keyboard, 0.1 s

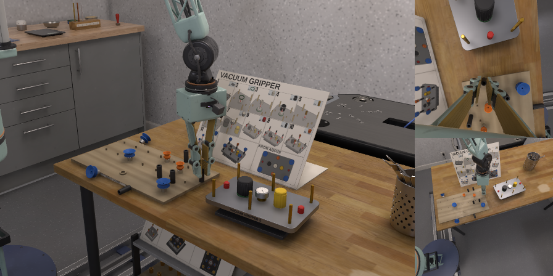R -16 593 1244, 0 100 0, -86 0 -52, 15. Base. Camera 650, 0 37 93, 100 0 0

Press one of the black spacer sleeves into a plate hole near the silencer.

> r1 x8
